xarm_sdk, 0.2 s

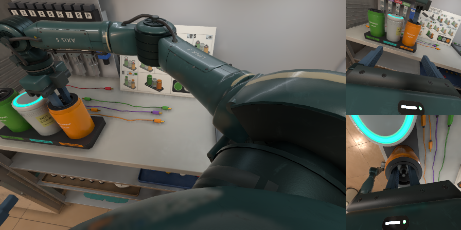R 583 -106 146, 0 0 -100, 56 -83 0, 25. L 433 129 128, 66 -73 -18, -74 -67 0, 105. Base. Head -48 46. Camera 83 -60 479, 47 -52 -72, -74 -67 0
right.set_servo_cartesian([582.7, -106.1, 146.5, 179.9, -0.2, 34.0])
right.set_gripper_position(192)
left.set_servo_cartesian([433.0, 128.8, 128.1, 178.9, -79.9, -46.8])
left.set_gripper_position(812)
base.move(0.0, 0.0, 0.0)
head.move(-47.7, 45.7)

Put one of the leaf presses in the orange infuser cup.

right.set_servo_cartesian([583.3, -106.9, 154.0, 179.9, -0.2, 33.9])
right.set_gripper_position(261)
left.set_servo_cartesian([433.5, 128.7, 127.9, 178.9, -79.9, -46.8])
base.move(0.2, 0.1, 0.0)
head.move(-47.6, 45.7)
